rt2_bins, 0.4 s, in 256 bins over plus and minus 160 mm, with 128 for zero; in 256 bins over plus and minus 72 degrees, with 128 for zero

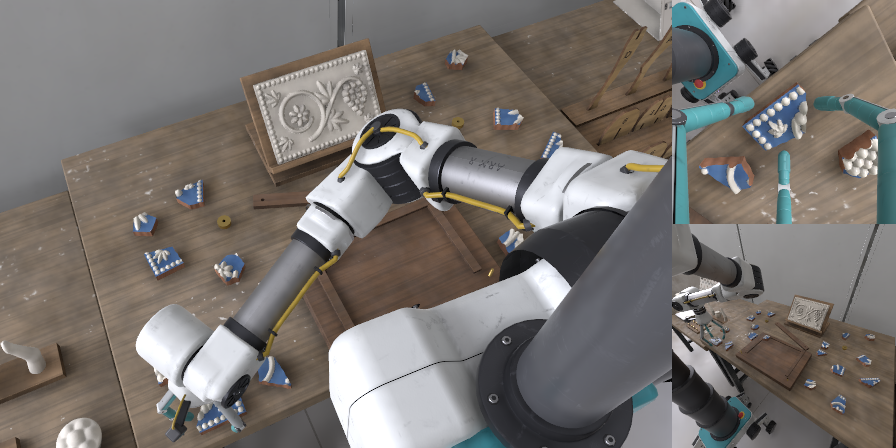R 250 239 22, 1 0 -100, 90 44 0, 77, tips 0 -45 200, 39 22 199, -39 22 199. Base. Camera -75 159 997, 50 -21 -84, -38 -93 0

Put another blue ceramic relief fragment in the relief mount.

0 128 127 126 128 128 128 141 128 129 128 127 127 128 128 128 128 128 128 128
